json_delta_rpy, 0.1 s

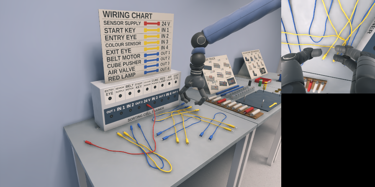R 617 -581 80, 3 -2 -100, 100 -3 4, 32, tips 0 -28 159, 15 27 161, -15 26 160. Base. Camera 294 329 493, 58 -74 -36, -79 -61 -1

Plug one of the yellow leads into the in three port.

{"arm": {"position": {"x": -3.6, "y": -13.8, "z": -5.0}, "rotation": {"roll": 0.1, "pitch": -0.2, "yaw": -5.9}}}
